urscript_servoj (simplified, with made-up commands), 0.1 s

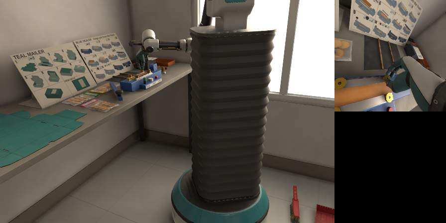R joints -1 17 96 -18 -82 73, 389 -420 872, 1 1 -100, 35 -94 0, 8, tips 14 37 122, 23 60 124, 6 61 124, -10 42 57, -22 41 51. Torso joints 461. Base. Camera 405 1292 1277, -9 -92 -38, -99 11 -5
servoj([-0.0191, 0.2928, 1.6793, -0.3143, -1.4368, 1.2685])
rq_move(233)
set_thumb([0.014, 0.037, 0.122])
set_index([0.023, 0.060, 0.124])
set_middle([0.006, 0.061, 0.124])
set_ring([-0.010, 0.042, 0.057])
set_little([-0.022, 0.041, 0.051])
set_torso([0.461])
set_base([0.000, 0.000, 0.0000])

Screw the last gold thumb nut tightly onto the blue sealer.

servoj([0.1553, 0.2133, 1.4772, -0.4297, -1.7022, 1.6383])
rq_move(231)
set_thumb([0.015, 0.036, 0.123])
set_middle([0.007, 0.061, 0.124])
set_ring([-0.010, 0.042, 0.059])
set_little([-0.022, 0.041, 0.052])
set_base([0.000, 0.000, -0.0001])
